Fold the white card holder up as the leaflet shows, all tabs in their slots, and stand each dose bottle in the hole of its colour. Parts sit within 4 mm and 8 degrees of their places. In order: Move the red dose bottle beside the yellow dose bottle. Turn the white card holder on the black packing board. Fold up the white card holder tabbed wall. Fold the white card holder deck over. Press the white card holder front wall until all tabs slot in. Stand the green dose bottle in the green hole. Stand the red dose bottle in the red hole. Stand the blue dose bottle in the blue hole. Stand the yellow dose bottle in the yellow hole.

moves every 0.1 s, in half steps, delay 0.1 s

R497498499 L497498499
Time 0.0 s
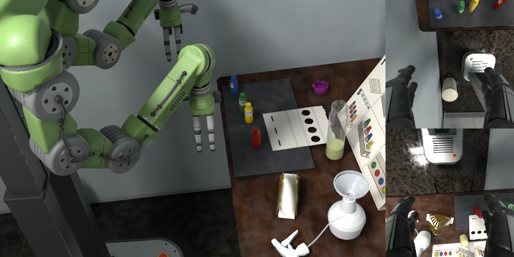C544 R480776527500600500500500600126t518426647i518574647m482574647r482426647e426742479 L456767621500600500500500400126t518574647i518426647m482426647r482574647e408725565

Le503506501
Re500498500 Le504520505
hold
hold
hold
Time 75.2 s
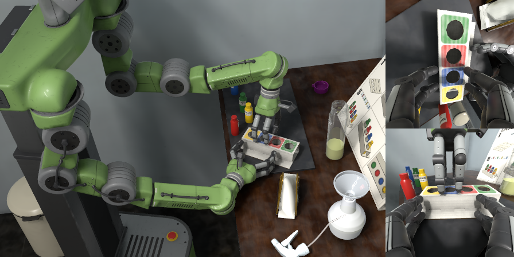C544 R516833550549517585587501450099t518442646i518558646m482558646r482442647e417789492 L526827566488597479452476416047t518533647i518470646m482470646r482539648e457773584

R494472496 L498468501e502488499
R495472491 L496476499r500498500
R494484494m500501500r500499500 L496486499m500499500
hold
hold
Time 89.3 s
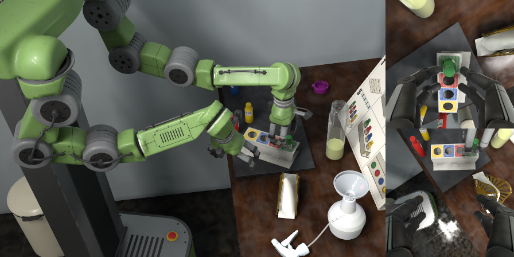C544 R499799520518593532587500450100t518442646i518558646m482558647r482442647e412752492 L539821555501600500451500413036t518526647i518474647m482475646r482525646e464755574

hold
L498492501
L498474501
L491460505
L475458519
L453466535
L432480548
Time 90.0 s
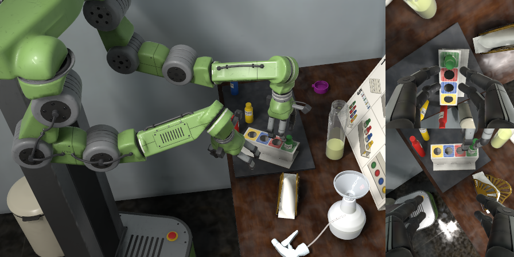C544 R499799520518593532587500450100t518442646i518558646m482558647r482442647e412752492 L537814557501600500451500413036t518526647i518474647m482474646r482525646e462754576

L419490555
L414498558
L415498560
L415498560
L418494557
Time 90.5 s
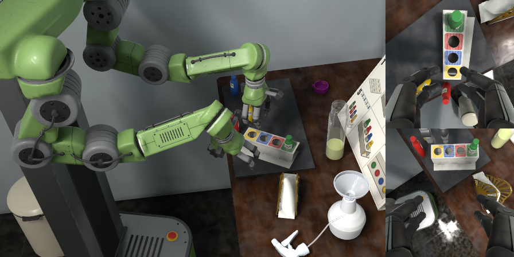C544 R499799520518593532587500450100t518442646i518558646m482558647r482442647e412752492 L517811571502600500451501413036t518526647i518474647m482474646r482525646e441758583

L419496555
L427496546
L443498536
L463498523
L500500500500500500500
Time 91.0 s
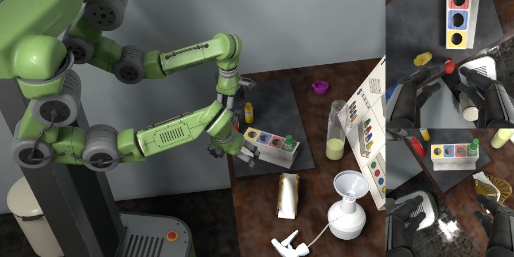C544 R499799520518593532587500450100t518442646i518558646m482558647r482442647e413752492 L499810583502600500451501413036t518526647i518474647m482474646r482525646e422758587

L500498500
hold
hold
hold
hold
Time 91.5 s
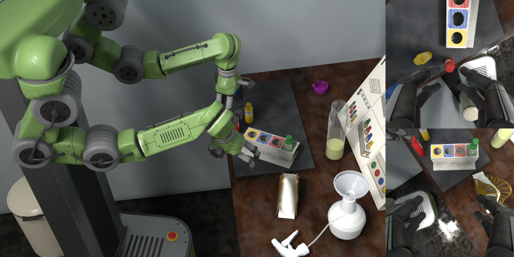C544 R499799520518593532587500450100t518442646i518558646m482558647r482442647e413752492 L499810583502600500451501413036t518526647i518474647m482474646r482525646e422758587

hold
hold
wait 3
L500498500
L504498499 B497500500
L512498498 B494500500
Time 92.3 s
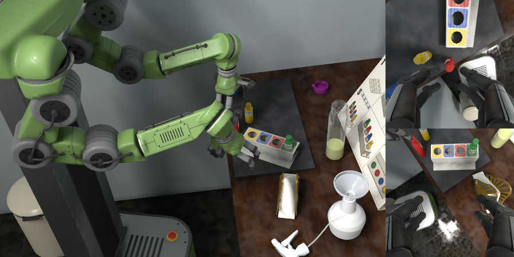C544 R499799520518593532587500450100t518442646i518558646m482558647r482442647e413752492 L499810583501600500451500413036t518526647i518474647m482474646r482525646e422758587

L514498497 B492500500
L518498496 B490500500
L523498494 B487500500
L525498494 B486500500
L527498493 B486500500
